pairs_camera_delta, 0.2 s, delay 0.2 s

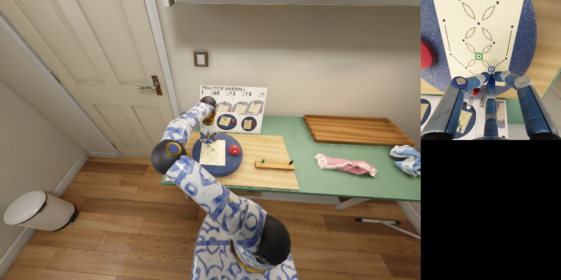R -10 5 822, 0 64 77, -87 -38 31, 8, tips 0 -10 146, 11 7 146, -11 7 146. Base. Head 0 50. Camera 1541, 0 -64 -77

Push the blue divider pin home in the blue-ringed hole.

position x=+0 y=+2 z=+3 grip=-8 thumb thumb_x=+0 thumb_y=+5 thumb_z=-2 index index_x=-7 index_y=-3 index_z=-4 middle middle_x=+6 middle_y=-3 middle_z=-3 | base forward=+0 left=+0 turn_left=+0.0 | head pan=-0.1 tilt=+0.0
